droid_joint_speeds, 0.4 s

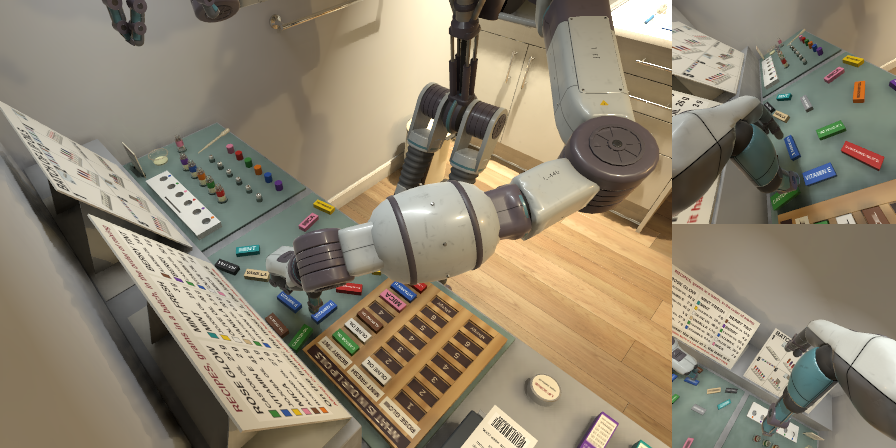R joints 90 32 -43 107 53 -113 50, 696 -121 546, 0 0 -100, 100 0 0, 119, tips 21 -13 152, 30 130 154, 6 130 155. L joints 77 40 -78 77 105 -61 -62, 736 156 80, -1 1 -100, -6 100 1, 44, tips 22 -14 153, 21 -103 154, 9 -54 93. Torso joints 545. Camera 1001 578 782, -47 -52 -71, -71 70 -4

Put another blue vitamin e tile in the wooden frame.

[0.01, 0.00, 0.00, 0.00, 0.00, -0.01, 0.00, 0.00, 0.000, 0.000, 0.000, 0.000, 0.000, 0.000, 0.000, 0.000, 0.000, -0.05, -0.12, -0.02, -0.06, -0.07, 0.10, 0.07, 0.63, 0.000, 0.000, 0.000, 0.000, 0.000, 0.000, 0.000, 0.000, 0.000, -0.002]
